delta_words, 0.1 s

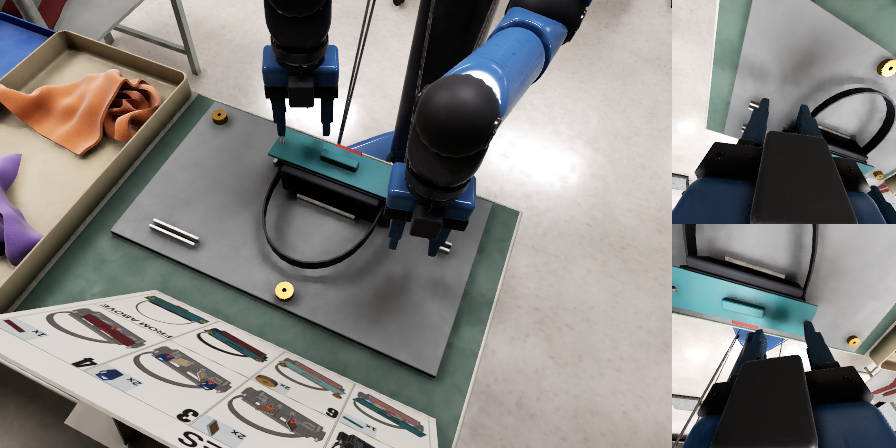R -33 517 477, 0 100 0, -100 0 -3, 55. L 119 538 296, -1 100 -4, -98 0 18, 42. Base. Camera 632, 2 86 51, 100 -3 0

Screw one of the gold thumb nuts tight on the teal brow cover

R left 19 down 1 away 12 ccw 9 close 13 L left 47 down 8 near 13 ccw 5 B500500500
